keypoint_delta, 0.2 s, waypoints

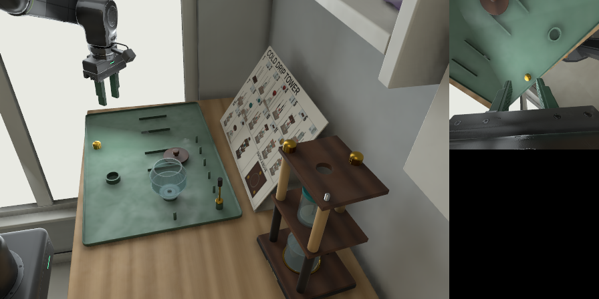R -299 540 892, -5 100 -3, -45 -5 -89, 41. Base. Camera 734, 2 62 78, 100 -3 0

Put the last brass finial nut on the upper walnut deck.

R429615512488497512536503500 B500499500
